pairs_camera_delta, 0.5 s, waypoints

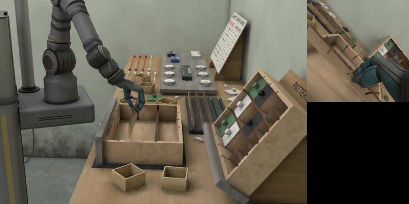R -63 22 1405, 6 95 31, 100 -5 -4, 0, tips 12 33 104, 17 45 105, 3 45 105. Base. Camera 593, 1 -95 -32

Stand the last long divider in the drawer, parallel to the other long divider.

position x=+0 y=+6 z=+2 rotation rx=+0.9 ry=-1.1 rz=-1.0 thumb thumb_x=+6 thumb_y=+37 thumb_z=-24 index index_x=-2 index_y=-27 index_z=-17 middle middle_x=+2 middle_y=-15 middle_z=-9
